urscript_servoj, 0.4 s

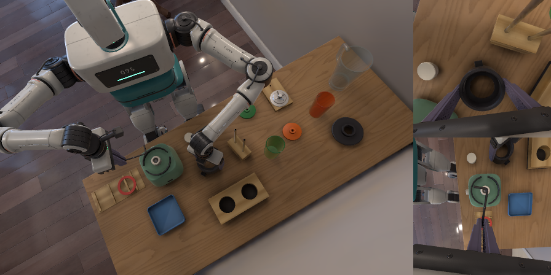R joints 116 35 -93 104 -66 96 -20, 410 -128 247, 1 0 -100, 100 0 1, 4. L joints 88 38 -98 101 -94 81 19, 459 159 30, 0 0 -100, 71 71 0, 104. Torso joints 283. Base. Camera 712 188 1067, -33 -1 -95, 30 95 -11
servoj([2.0295, 0.6063, -1.6256, 1.8141, -1.1596, 1.6767, -0.3523]) # right
rq_move(246) # right
servoj([1.5298, 0.6568, -1.7033, 1.7559, -1.6339, 1.4212, 0.3231]) # left
rq_move(49) # left
set_torso([0.283])
set_base([0.000, 0.000, 0.0000])

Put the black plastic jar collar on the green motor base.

servoj([2.0252, 0.6366, -1.6546, 1.8385, -1.1754, 1.6533, -0.2012]) # right
rq_move(255) # right
servoj([1.5457, 0.6601, -1.6930, 1.7627, -1.6187, 1.4388, 0.3241]) # left
rq_move(68) # left
